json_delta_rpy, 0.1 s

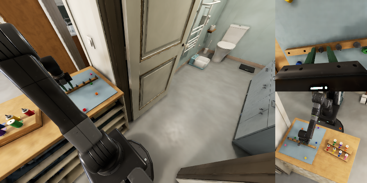R 625 -39 42, 0 0 -100, -5 -100 0, 35. Base. Head -45 48. Camera -112 -56 576, 47 -47 -74, -71 -71 0

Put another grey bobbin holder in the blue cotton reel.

{}
